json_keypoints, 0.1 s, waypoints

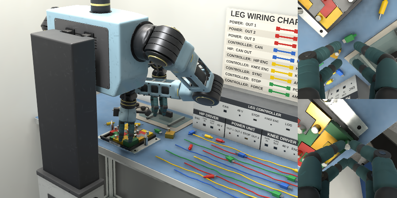R 210 49 54, -6 7 -100, -71 -70 -1, 5, tips 18 -10 130, 19 11 131, -19 5 130, -19 -5 130. L 412 47 101, 0 0 -100, 66 75 0, 20, tips 19 18 131, 19 -18 131, -19 -17 131, -19 18 131. Base. Camera -854 -944 787, 72 59 -37, 64 -77 1
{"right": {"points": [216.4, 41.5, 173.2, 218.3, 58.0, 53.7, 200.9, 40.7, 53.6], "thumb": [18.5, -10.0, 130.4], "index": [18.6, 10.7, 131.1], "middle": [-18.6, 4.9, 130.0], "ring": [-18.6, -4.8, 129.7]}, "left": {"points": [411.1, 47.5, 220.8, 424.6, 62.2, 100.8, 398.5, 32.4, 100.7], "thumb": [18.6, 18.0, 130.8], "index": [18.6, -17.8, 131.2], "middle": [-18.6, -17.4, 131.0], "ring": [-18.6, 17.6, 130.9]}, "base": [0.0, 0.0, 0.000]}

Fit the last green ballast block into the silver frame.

{"right": {"points": [215.1, 41.6, 171.1, 216.1, 56.5, 51.6, 201.8, 42.5, 51.5], "thumb": [18.5, 11.6, 118.6], "index": [18.6, -22.3, 109.2], "middle": [-18.6, -23.9, 109.1], "ring": [-18.6, 24.0, 109.7]}, "left": {"points": [411.1, 47.6, 220.9, 424.5, 62.4, 100.9, 398.4, 32.5, 100.9], "thumb": [18.6, 18.1, 130.9], "index": [18.6, -17.7, 131.3], "middle": [-18.6, -17.2, 131.2], "ring": [-18.6, 17.3, 131.1]}, "base": [0.7, -0.2, 0.000]}
